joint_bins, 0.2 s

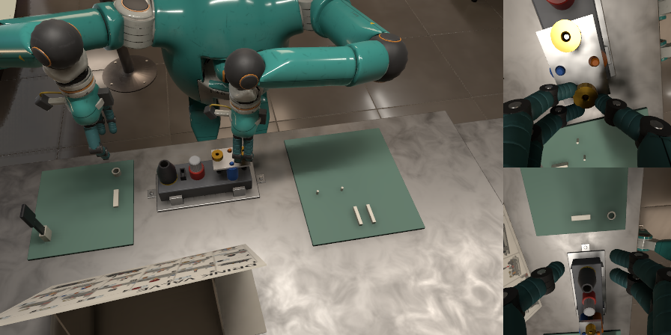R joints 117 87 -56 105 113 -112 -127, 446 -292 206, 0 1 -100, -100 1 0, 48, tips 0 -33 146, 12 32 146, -12 32 147. L joints 125 42 -68 97 -76 99 -113, 450 -6 123, 0 0 -100, -95 31 0, 13, tips 0 16 145, 12 -18 146, -12 -10 145. Torso joints 380. Base. Camera 979 -81 821, -56 9 -82, 16 99 1

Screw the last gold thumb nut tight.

128 128 128 128 128 128 128 98 128 128 128 128 128 128 128 128 128 128 128 129 128 128 129 120 1 128 128 128 128 128 128 128 127 128 128 128 128 128
